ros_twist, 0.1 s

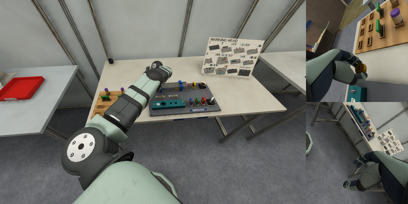R 322 -485 182, 0 0 -100, 58 82 0, 51, tips 12 8 104, 20 71 105, 5 71 105, -8 34 56. L 467 419 91, 0 1 -100, 100 -9 -1, 22, tips 14 -24 104, 20 -59 105, 6 -58 105, -8 -36 47. Base. Head 40 52. Camera 113 47 653, 47 40 -78, 64 -76 0

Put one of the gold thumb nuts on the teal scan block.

right_twist: {linear: {x: 0.000, y: 0.000, z: 0.000}, angular: {x: 0.00, y: 0.00, z: 0.00}}
right_gripper: {position: 0.051}
right_thumb: {thumb_x: 0.000, thumb_y: 0.000, thumb_z: 0.000}
right_index: {index_x: 0.000, index_y: 0.000, index_z: 0.000}
right_middle: {middle_x: 0.000, middle_y: 0.000, middle_z: 0.000}
right_ring: {ring_x: 0.000, ring_y: 0.000, ring_z: 0.000}
left_twist: {linear: {x: 0.008, y: -0.184, z: -0.002}, angular: {x: -0.01, y: 0.00, z: 1.17}}
left_gripper: {position: 0.007}
left_thumb: {thumb_x: 0.000, thumb_y: 0.000, thumb_z: 0.000}
left_index: {index_x: 0.000, index_y: 0.000, index_z: 0.000}
left_middle: {middle_x: 0.000, middle_y: 0.000, middle_z: 0.000}
left_ring: {ring_x: 0.000, ring_y: 0.000, ring_z: 0.000}
cmd_vel: {linear: {x: 0.000, y: 0.000}, angular: {z: 0.00}}
head: {pan: 0.00, tilt: 0.00}
